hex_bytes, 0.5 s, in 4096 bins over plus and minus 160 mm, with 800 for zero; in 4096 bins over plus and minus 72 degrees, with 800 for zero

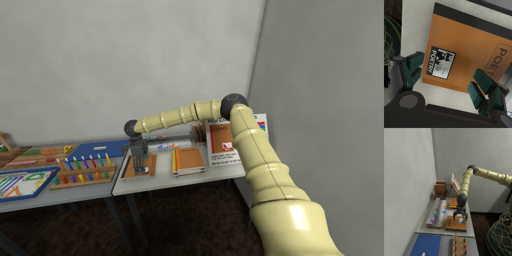R -287 550 593, 0 100 0, -15 1 99, 98. Base. Head -29 28. Camera 608, 0 47 88, 100 0 0

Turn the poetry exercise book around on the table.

8088EE9B4800800800000800800800800800
